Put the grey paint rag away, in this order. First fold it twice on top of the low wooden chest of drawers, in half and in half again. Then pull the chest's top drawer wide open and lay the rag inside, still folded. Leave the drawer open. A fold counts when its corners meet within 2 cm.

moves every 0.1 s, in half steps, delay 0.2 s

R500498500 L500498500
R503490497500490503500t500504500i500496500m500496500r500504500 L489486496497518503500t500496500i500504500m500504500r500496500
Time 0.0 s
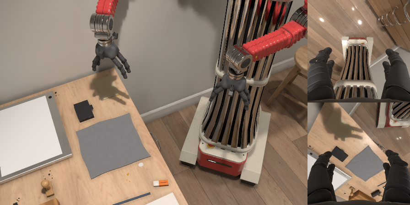C550 R449731495500600500593500464126t518426647i518574647m482574647r482426647e472642568 L574750462500600500407500536126t518574647i518426647m482426647r482574647e645685502

R506478492500474506500t500507500i500493500m500493500r500507500 L470470486491546508500t500493500i500508500m500508500r500492500
R510468487499464508500t500510500i500490500m500490500r500510500 L458458481488564510500t500490500i500510500m500510500r500490500
R510466484501460510500t500510500i500490500m500490500r500510500 L453454479486572512500t500490500i500510500m500510500r500490500
R510466484501460510500t500508500i500490500m500490500r500510500 L453454479488572513500t500491500i500510500m500510500r500490500e507490444
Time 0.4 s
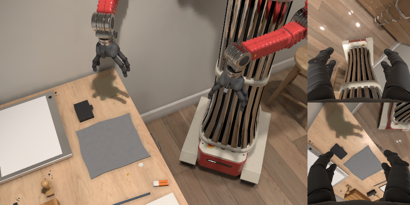C550 R450727493497600499598503479116t518434647i518566647m482566647r482434647e471640568 L568745460495600495420499560117t518567647i518434647m482434647r482566647e645684498

R510466487499460508500t500506500i500490500m500490500r500510500 L454456476488572513500t500494500i500510500m500510500r500490500
R510466487499460508500t500505500i500489500m500489500r500511500 L454454476488572513500t500495500i500511500m500511500r500489500
R508468485499460508500t500506500i500489500m500489500r500511500 L455456478488570513500t500494500i500511500m500511500r500489500
R508468485499460508500t500507500i500489500m500489500r500511500 L453454479488572513500t500493500i500511500m500511500r500489500
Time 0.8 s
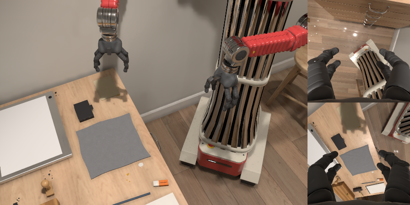C550 R452721490490599497599510508094t518443647i518553647m482553647r482447647e469636569 L558736455483598492461501592094t518557647i518446647m482446647r482554647e646682486

R510468487501460510500t500508500i500489500m500489500r500511500 L455456478486572512500t500492500i500511500m500511500r500489500
R510466487501460510500t500508500i500489500m500489500r500511500 L454454476483570511500t500492500i500512500m500512500r500488500
R510466487503460510500t500508500i500489500m500489500r500511500 L455456478479568510500t500492500i500512500m500512500r500488500e491470440
R508466485503462510500t500508500i500489500m500489500r500511500 L453454479474566509500t500492500i500511500m500511500r500489500
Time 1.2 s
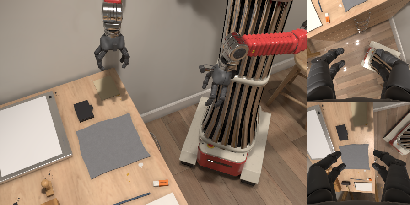C550 R453714487484599494592517536071t518453647i518540647m482540647r482460647e468632569 L548727450471595493511510599071t518547647i518460647m482460647r482540647e644677475

R511468485506462510500t500508500i500495500m500495500r500505500 L455456478468566509500t500492500i500505500m500505500r500495500
R510468487506462510500t500509500i500495500m500495500r500505500 L455456478467564510500t500491500i500504500m500504500r500496500
R510468487506462513500t500510500 L453454479465564511500t500490500
R510466487506462513500t500504499i500492498m500492498r500508498 L453454479464564510500t500496499i500508498m500508498r500492498
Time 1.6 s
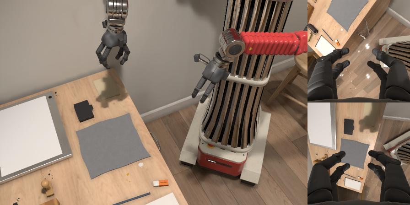C550 R455709484479598493579521558054t518461647i518532647m482532647r482468647e467631568 L539720446462592490549529582054t518538647i518469647m482469647r482531647e642672466

R508466485508462512500t500513497i500480494m500480494r500520494 L453456479465564509500t500488497i500521494m500521494r500479494
R508466485506460510500t500503500i500501500m500501500r500499500 L454456476465564509500t500498500i500499500m500499500r500501500
R508468485506460510500 L454454476467564510500t500499501
R510466487506462513500 L455454478464564510500
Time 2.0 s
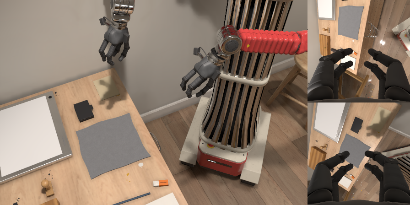C550 R457702481473596491557524578029t518473645i518519644m482519644r482481644e466629566 L529710441451586487576549542029t518527645i518482644m482482644r482518644e640665457

R512468487508462512500 L455454478462562508500
R510468487509464513500 L456456480457558508500e479452463
R508468485512464514500 L453454479451554507500
R510468487512464514500 L455456481447550506500
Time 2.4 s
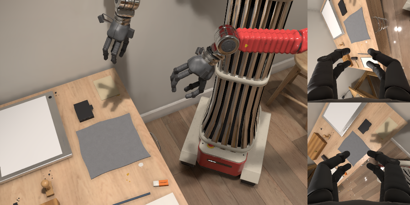C550 R459695477467593487527523593041t518471647i518529647m482529647r482471647e465627565 L518700436439579489579559484042t518529647i518471646m482471646r482529646e635653446

R511466485512462514500 L453454479446550507500
R510466487512464514500 L453454479446552507500
R510468487513464515500 L453456479447552506500
R510468487513464515500 L453456479447550506500
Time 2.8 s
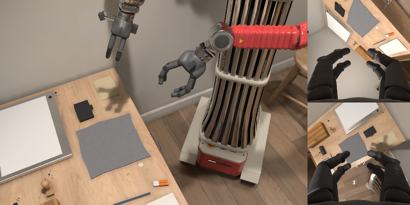C550 R460688474461591485499516599041t518471647i518529647m482529647r482471647e464627562 L507691431431571484562546436042t518529647i518471646m482471646r482529646e630644442

R508466485512464514500 L453456479448550507500
R510466487512464514500 L455454478448550507500
R510468487512464514500 L455454478446550507500
R508474491509472511500 L464464483458538507500
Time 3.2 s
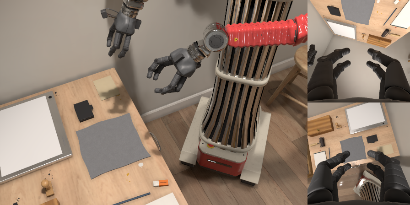C550 R462683471457589483476507597041t518471647i518529647m482529647r482471647e464626560 L499684427424563485535522409042t518529647i518471646m482471646r482529646e626636439

L485482492481518503500
hold
R501498502
hold
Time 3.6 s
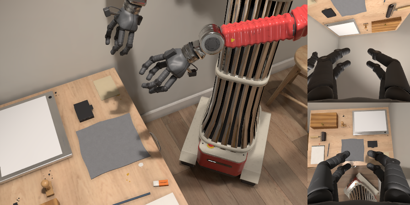C550 R463679469454587480461500592041t518471647i518529647m482529647r482471647e464625558 L492678424419557489514500401042t518529647i518471646m482471646r482529646e621627437

hold
hold
R501496502 L501496504
R501494502
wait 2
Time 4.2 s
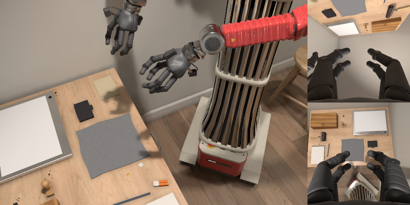C550 R463679469454587480461500592041t518471647i518529647m482529647r482471647e464625558 L493678424419557489514500401042t518529647i518471646m482471646r482529646e621627437

hold
R501500502 L501498502
R501506502e500508500 L501504502e499504498
R501512502e500516500 L501512502e500516500
R500518503e500524500 L500520500e500528500
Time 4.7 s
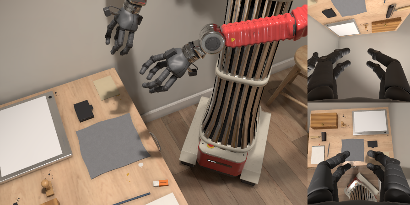C550 R463679469454587480461500592041t518471647i518529647m482529647r482471647e464625558 L493678424419557489514501401042t518529647i518471646m482471646r482529646e621627437

R501526502e500532500 L500526500e501536502
R501534502e500540500 L501534502e500542500
R501540502e500544500 L500540503e501548502
R501546502e500548500 L501546502e501552502
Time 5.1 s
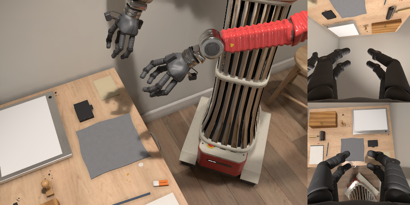C550 R463685469454587480461500592041t518471647i518529647m482529647r482471647e464632558 L493684424419557489514501401042t518529647i518471646m482471646r482529646e621634437

R501552502e502550499 L501552502e500556503
R500548500e500546500 L500546500e500552503
R501546502e500546500 L501546502e500552503
R500538503e500542500 L500538503e500546500
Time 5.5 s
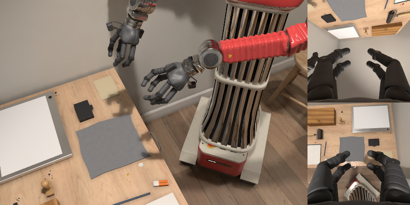C550 R463696469454587480461500592041t518471647i518529647m482529647r482471647e464642558 L493695424419557489514501401042t518529647i518471646m482471646r482529646e621646438

R500538503e500542500 L501538502e502544499
R501538502e499540498 L500536500e499544498
R501538502e499542498 L501538502e500546497
R501540502e499544498 L501542502e500548497
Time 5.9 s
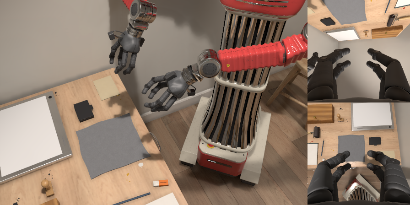C550 R463704469454587480461500592041t518471647i518529647m482529647r482471647e464648559 L493703424419557489514500401042t518529647i518471646m482471646r482529646e621653437

R501542502e499546498 L501542502e502550499
R501540502e499544498 L500540500e500548497
R500540500e499544498 L501542502e500550497
R498540501e499544498 L501540502e500550497
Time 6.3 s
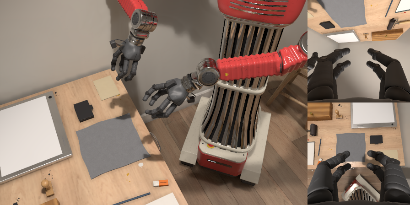C550 R463713469454587480461500592041t518471647i518529647m482529647r482471647e463658558 L493712424419557489514501401042t518529647i518471646m482471646r482529646e621663437

R500544503e499544498 L500544503e500550497
R500542503e499544498 L500540503e500548497
R501540502e499542498 L500540503e500548497
R501540502e499542498 L500540500e500548497
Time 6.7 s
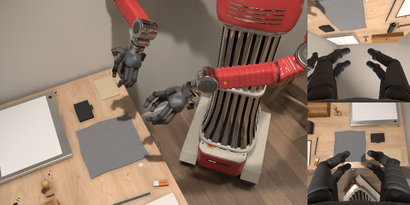C550 R463724469454587480461500592041t518471647i518529647m482529647r482471647e463669558 L493723424419557489514501401042t518529647i518471646m482471646r482529646e621676436

R500540500e497542497 L500542500e500550497
R500540500e497544497 L501540502e502550496
R501540502e497542497 L501540502e502548496
R503540503e499542498 L501540502e500548494
